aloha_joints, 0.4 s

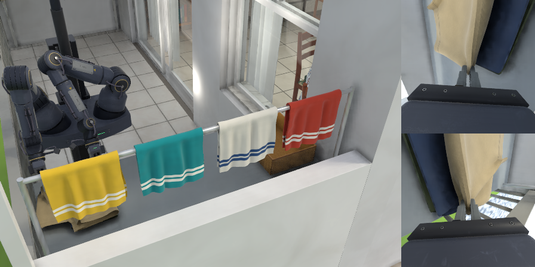R joints -13 46 -35 139 -15 -47 95, 420 -251 882, 67 0 -75, 75 -1 67, 10. L joints -84 78 -48 124 -2 -15 -25, 420 -11 884, 67 0 -74, -74 0 -67, 7. Torso joints 569. Base. Camera 1859 -194 2143, -72 34 -60, 43 90 0
[-1.472, 1.368, -0.831, 2.167, -0.028, -0.269, -0.439, 0.06, -0.231, 0.802, -0.607, 2.434, -0.265, -0.817, 1.663, 0.09, 0.569, 0.000, 0.000, 0.000]

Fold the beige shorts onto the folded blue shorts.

[-1.560, 1.480, -0.807, 2.208, 0.073, -0.340, -0.389, 0.05, -0.157, 0.928, -0.577, 2.486, -0.247, -1.055, 1.638, 0.05, 0.569, 0.000, 0.000, -0.001]
